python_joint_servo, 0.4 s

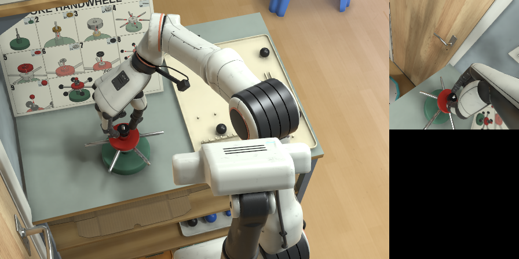R joints -11 14 106 17 80 -132, 494 222 1034, -1 -1 -100, -22 97 0, 13, tips 20 42 176, 22 90 178, 9 63 92, -14 60 82, -31 58 75. Torso joints 540. Base. Camera -352 344 2333, 51 -19 -84, -30 -95 3
arm.servo_j([-0.199, 0.236, 1.853, 0.301, 1.404, -2.311])
arm.gripper.move(0.013)
arm.move_thumb(0.020, 0.042, 0.176)
arm.move_index(0.022, 0.090, 0.178)
arm.move_middle(0.009, 0.063, 0.092)
arm.move_ring(-0.014, 0.060, 0.082)
arm.move_little(-0.031, 0.058, 0.075)
torso.move(0.540)
base.move(0.000, 0.000, 0.000)

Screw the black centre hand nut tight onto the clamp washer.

arm.servo_j([-0.216, 0.030, 2.110, 0.560, 0.921, -1.770])
arm.gripper.move(0.000)
arm.move_thumb(0.022, 0.055, 0.173)
arm.move_index(0.023, 0.079, 0.175)
arm.move_middle(0.009, 0.064, 0.090)
arm.move_ring(-0.015, 0.061, 0.079)
arm.move_little(-0.031, 0.059, 0.073)
